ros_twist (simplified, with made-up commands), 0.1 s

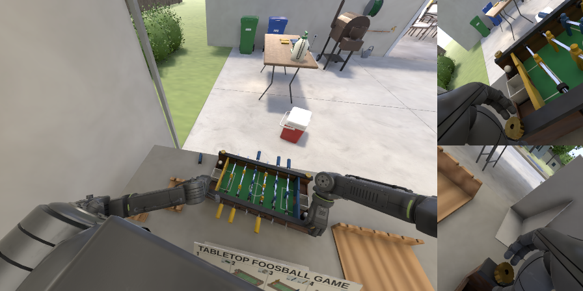R 399 -260 104, 0 1 -100, -100 -4 0, 38, tips 13 14 104, 20 65 105, 5 65 105, -8 34 55, -18 33 50. L 386 188 103, 0 0 -100, -98 -21 0, 38, tips 13 -14 104, 20 -64 105, 5 -65 105, -9 -34 55, -18 -33 50. Base. Camera 126 28 746, 62 24 -75, 36 -93 0

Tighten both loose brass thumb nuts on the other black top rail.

right_twist: {linear: {x: 0.000, y: 0.000, z: 0.000}, angular: {x: 0.01, y: 0.01, z: 0.33}}
right_gripper: {position: 0.038}
right_thumb: {thumb_x: 0.000, thumb_y: 0.000, thumb_z: 0.000}
right_index: {index_x: 0.000, index_y: 0.000, index_z: 0.000}
right_middle: {middle_x: 0.000, middle_y: 0.000, middle_z: 0.000}
right_ring: {ring_x: 0.000, ring_y: 0.000, ring_z: 0.000}
right_little: {little_x: 0.000, little_y: 0.000, little_z: 0.000}
left_twist: {linear: {x: 0.043, y: -0.068, z: 0.027}, angular: {x: -0.08, y: -0.13, z: 0.27}}
left_gripper: {position: 0.038}
left_thumb: {thumb_x: 0.000, thumb_y: 0.000, thumb_z: 0.000}
left_index: {index_x: 0.000, index_y: 0.000, index_z: 0.000}
left_middle: {middle_x: 0.000, middle_y: 0.000, middle_z: 0.000}
left_ring: {ring_x: 0.000, ring_y: 0.000, ring_z: 0.000}
left_little: {little_x: 0.000, little_y: 0.000, little_z: 0.000}
cmd_vel: {linear: {x: 0.000, y: 0.000}, angular: {z: 0.00}}
